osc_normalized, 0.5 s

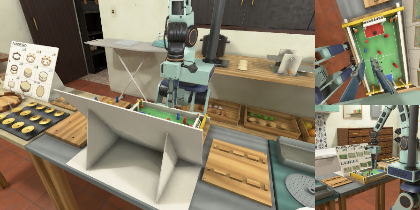R 332 61 928, 1 0 -100, 100 -1 1, 22. Base. Camera 960 274 1296, -79 -36 -50, -42 91 1

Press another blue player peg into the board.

[-0.036, -0.663, 0.003, 0.001, -0.006, 0.001, 0.63, 0.000, 0.000, 0.000]
